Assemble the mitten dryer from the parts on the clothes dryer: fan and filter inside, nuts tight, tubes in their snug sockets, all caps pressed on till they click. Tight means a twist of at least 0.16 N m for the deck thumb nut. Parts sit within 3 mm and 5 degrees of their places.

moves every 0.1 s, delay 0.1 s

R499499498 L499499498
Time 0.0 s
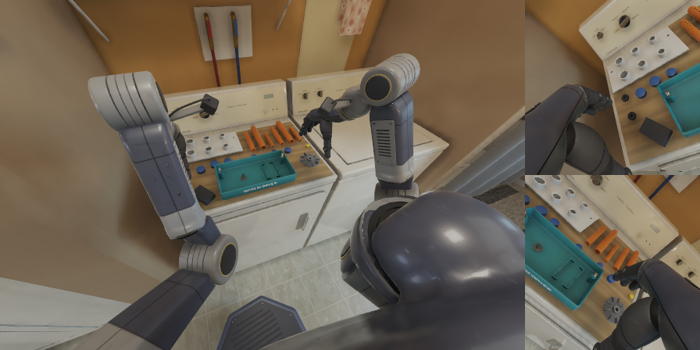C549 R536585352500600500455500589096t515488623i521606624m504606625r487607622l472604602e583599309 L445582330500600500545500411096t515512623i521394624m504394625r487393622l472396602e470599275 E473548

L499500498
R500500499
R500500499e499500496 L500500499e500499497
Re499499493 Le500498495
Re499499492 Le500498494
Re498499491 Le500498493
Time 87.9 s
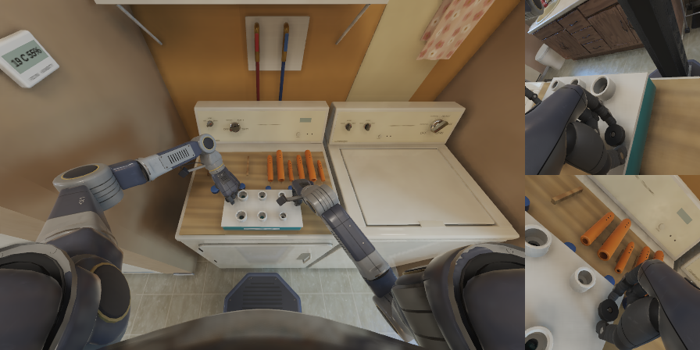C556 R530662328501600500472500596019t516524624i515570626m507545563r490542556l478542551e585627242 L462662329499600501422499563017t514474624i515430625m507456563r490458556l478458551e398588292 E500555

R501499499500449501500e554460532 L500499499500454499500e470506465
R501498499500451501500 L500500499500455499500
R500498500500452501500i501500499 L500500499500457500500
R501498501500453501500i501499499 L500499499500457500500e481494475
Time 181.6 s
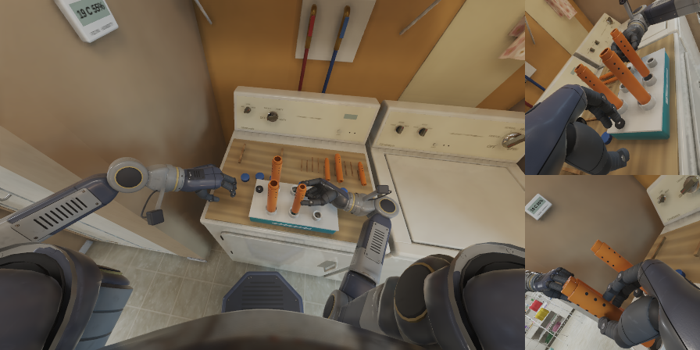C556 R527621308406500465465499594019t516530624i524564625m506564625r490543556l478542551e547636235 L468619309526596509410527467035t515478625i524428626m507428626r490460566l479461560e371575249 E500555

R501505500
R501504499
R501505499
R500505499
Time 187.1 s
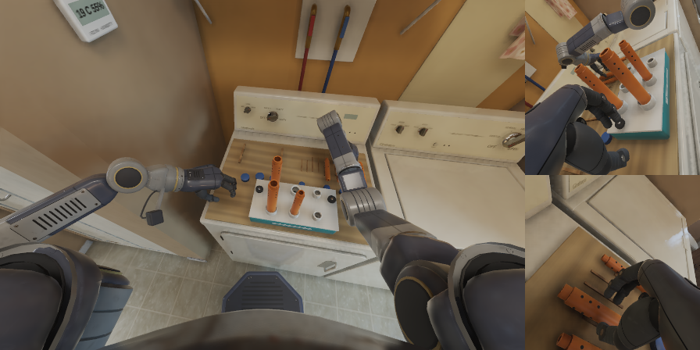C556 R584655369500600499599500483032t515523624i524571625m506570625r490540566l478539560e562611295 L468619309526596509410527467035t515478625i524428626m507428626r490460566l479461560e371575248 E500555

R500505498t500504500i500496500m500497500
R500501499t500505500i500495500m500496500
R501501499i500495500m500496500
R500500499t500504500i500495500m500496500
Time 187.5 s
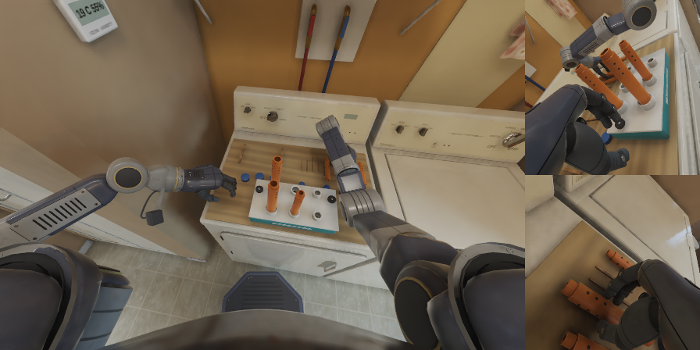C556 R583658369500600499599500483025t515527624i524567625m506567625r490540566l478539560e562611294 L468619309526596509410527467035t515478625i524428626m507428626r490460566l479461560e371575248 E500555

Rt500499500i500499500m500496500
Rt500503499i499498499m500499499
Rt501513496i499494498m500496498r500500498l500500498
R501495498t502523493i498490497m500493497r500500497l501500497
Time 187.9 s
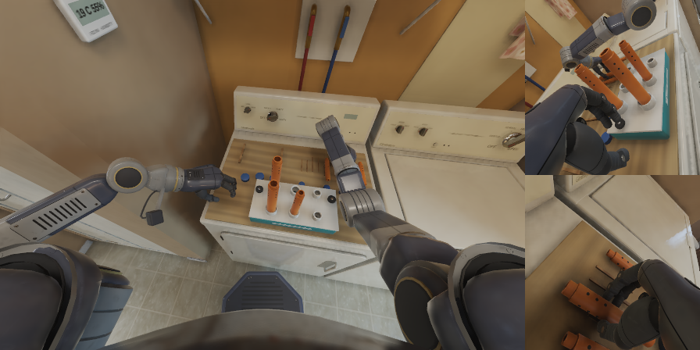C556 R583658369500600500599500483023t515527624i524565625m506565625r490540566l478539560e562611294 L468619309526596509410527467035t515478625i524428626m507428626r490460566l479461560e371575248 E500555

R500488498501499500500t503524492i498489496m500490496r500500497
R497475495503496503500i498488497r500500497l501501497e509504494
R492463491505492507500m499489496r500500497
R488458487509487512500r500500497l500500498
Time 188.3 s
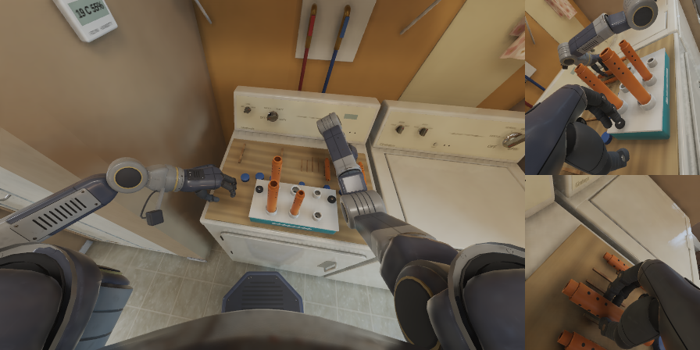C556 R582650367497600502599504488020t515530624i523565625m506565625r490540562l479540556e565613291 L468619309526596509410527467035t515478625i524428626m507428626r490460566l479461560e371575248 E500555

R484458483512484515500i499487496r500501497l500500498
R481456480514481517500
R479451479516478519500t502522493m500490496r500501498l500501498
R477455478516477521500
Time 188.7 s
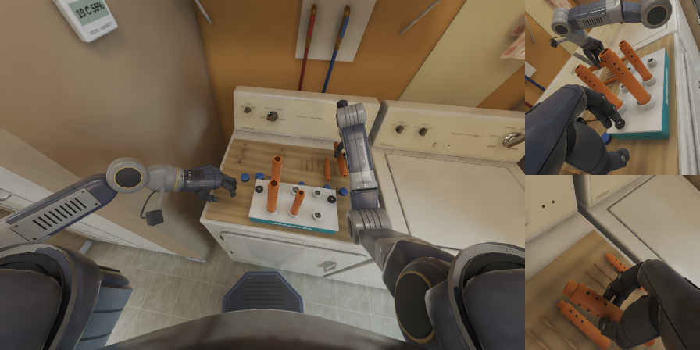C556 R573631361471594517595526517020t515530624i524564626m506564625r490541558l479540553e568620282 L468619309526596509410527467035t515478625i524428626m507428626r490460566l479461560e371575248 E500555

R476466479517476522500
R476480479517475522500i498488496r500501498l500501498
R476492479517475522500
R475499479517476522500
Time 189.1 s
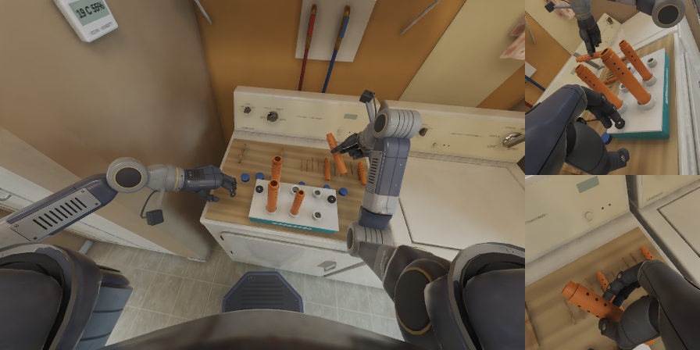C556 R561618352436574522570543557020t514530624i524564625m506564625r490542556l478541551e566627271 L468619309526596509410527467035t515478625i524428626m507428626r490460566l479461560e371575248 E500555

R475502480518476522500
R475503481518476523500
R474503482517476523500
R474503482517476522500
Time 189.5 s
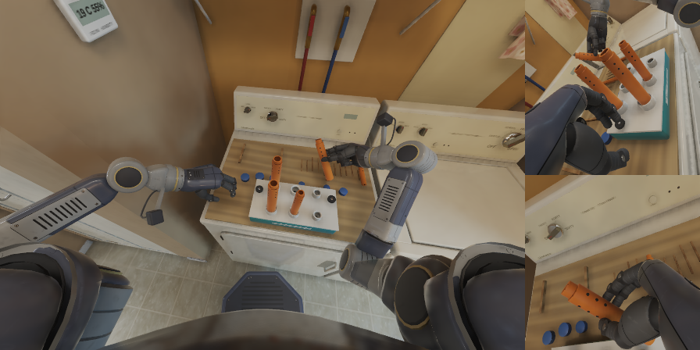C556 R549617343411544509528540587020t514530624i524564625m506564625r490542556l478542551e560633258 L468619309526596509410527467035t515478625i524428626m507428626r490460566l479461560e371575249 E500555

R474503482518476522500
R474504482518477522500
R474506482517478521500
R478508485514481518500
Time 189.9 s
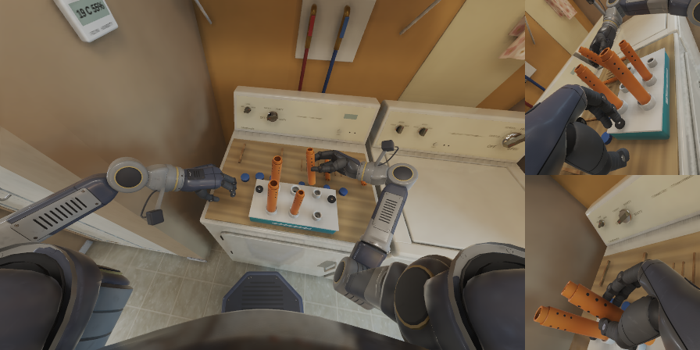C556 R536618334403514482485517597020t514529624i524564625m506564625r490542556l478542551e556634253 L468619309526596509410527467035t515478625i524428626m507428626r490460566l479461560e371575248 E500555

R484510489510486513500
R490508494506492507500
R496504497
hold
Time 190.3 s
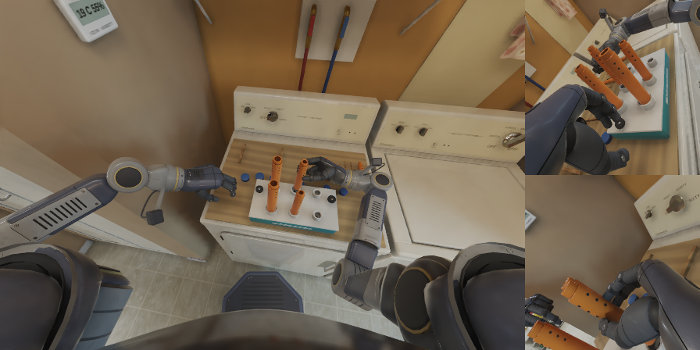C556 R530621330406502466466500594020t514529624i524564625m506564625r490542556l478542551e556634254 L468619309526596509410527467035t515478625i524428626m507428626r490460566l479461560e371575248 E500555

R501499498500500500500
hold
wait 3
R500501500499500501500
R500502500498499501500
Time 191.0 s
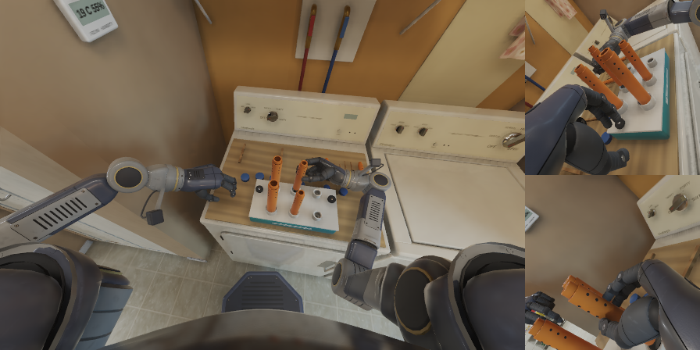C556 R530621330406502466466500594020t514529624i524564625m506564625r490542556l478542551e556634254 L468619309526596509410527467035t515478625i524428626m507428626r490460566l479461560e371575248 E500555

R500503499498499501500
R500504499t504522492r499501500
R500505499499500500500
R501505499
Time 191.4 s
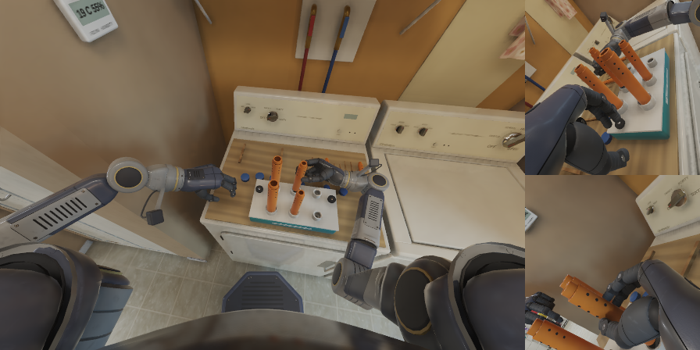C556 R530623330406500465465502594020t515529624i524564625m506564625r490542556l478542551e556634254 L468619309526596509410527467035t515478625i524428626m507428626r490460566l479461560e371575248 E500555

R501505499
R500505499
R500505499
R500505499
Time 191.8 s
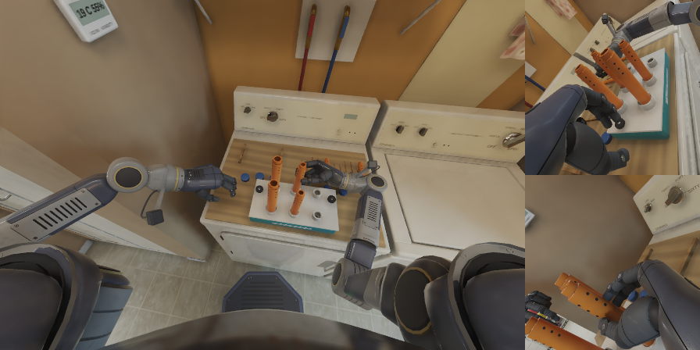C556 R530625330406499465465503594020t515530624i524564625m506564625r490543556l478542551e556634254 L468619309526596509410527467035t515478625i524428626m507428626r490460566l479461560e371575248 E500555

R501505499
R501505498
R501505498
R500505499
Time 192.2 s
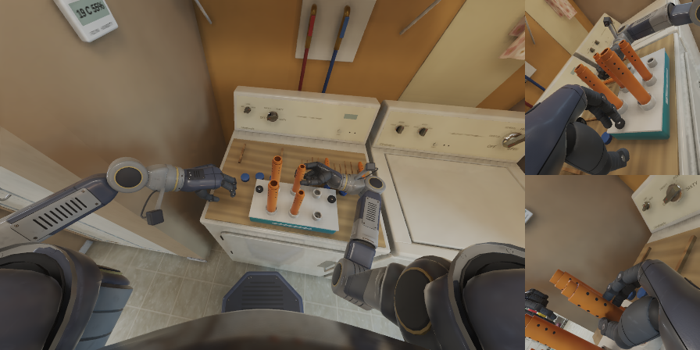C556 R530628330406499465465503594020t515530624i524564625m506564625r490543556l478542551e556634253 L468619309526596509410527467035t515478625i524428626m507428626r490460566l479461560e371575248 E500555

R500503499
R500501499
hold
hold
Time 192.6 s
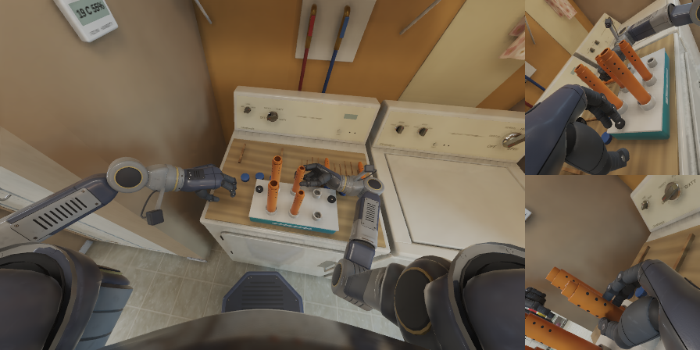C556 R530629330406499465465503594020t515530624i524564625m506564625r490543556l478542551e556634253 L468619309526596509410527467035t515478625i524428626m507428626r490460566l479461560e371575248 E500555

R501499499t501511497i499494498m500495498
R501498499t499500500i500499500m500499500
R502498499t500499500i500501500m500501500
R504499500t500498500i500503500m500503500
R512500504500501500500t501497500i500504500m500504500
R519499507499502498500t501496500i500505500m500505500r500499502l500499501
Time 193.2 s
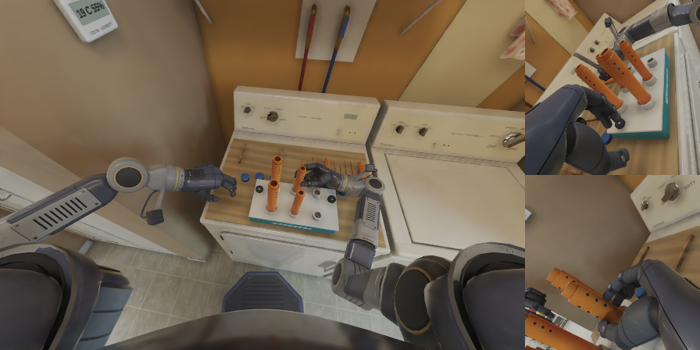C556 R531629331406499465465503594025t515527624i524566625m506567625r490543556l478542551e557634255 L468619309526596509410527467035t515478625i524428626m507428626r490460566l479461560e371575248 E500555

R523499510495506494500m500503500r501497503l501498505
R524498513491512489500t500498500r500498506l500499504
R522497514487518483500r500499504l501498504
R519497514484522480500t500503500i500496500m500497500r500500507l501499505
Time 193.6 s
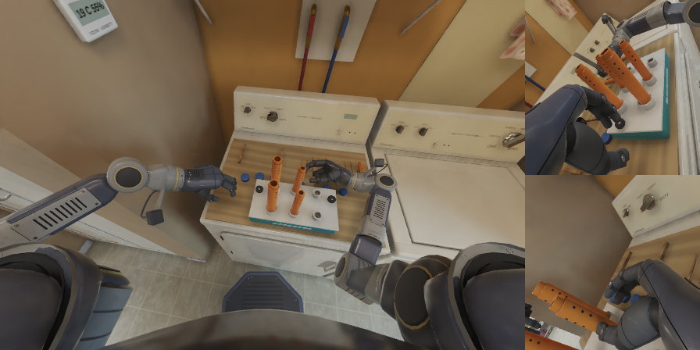C556 R541629336403509478479516596032t515523624i524571626m506570625r490540561l478540555e558634256 L468619309526596509410527467035t515478625i524428626m507428626r490460566l479461560e371575248 E500555

R516497515483523479500t500506499i499497499m500498499r500500504
R516496516483523478500t500503500i500497500m500498500r500500503
R516496516483524478500t500506499i500497500m500498500e507497506
R516496517483524478500t501512497i499493499m500494499r500501498l500501498
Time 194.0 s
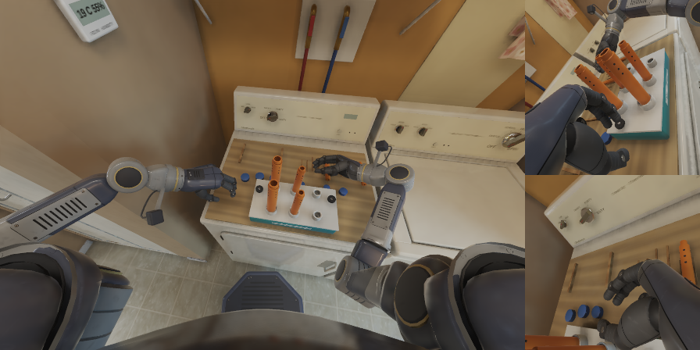C556 R549629345408538505522541589025t515527624i524567625m506568625r490540566l479539559e559633256 L468619309526596509410527467035t515478625i524428626m507428626r490460566l479461560e371575249 E500555

R516497517483524478500t500502500i500499500m500499500r500501500l500501500
R515497518483524478500t499495501i500503500m500501501r500500501l500500501
R514497518483523478500t499492502
R514497519482523478500
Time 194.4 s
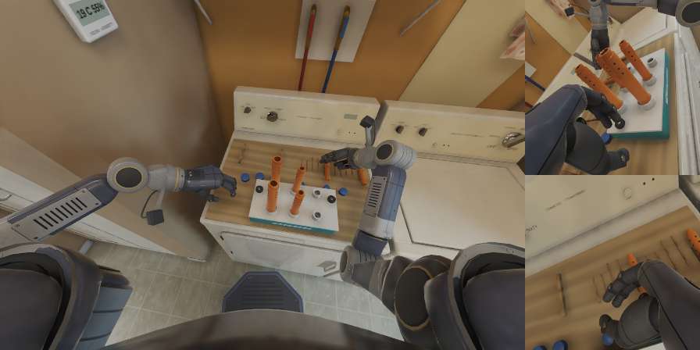C556 R556629354431569522565546561022t515530624i523566625m506566625r490540566l479539559e563629268 L468619309526596509410527467035t515478625i524428626m507428626r490460566l479461560e371575248 E500555

R514499519482524478500
R514504519482524478500
R514516520482524478500
R513527520483523479500
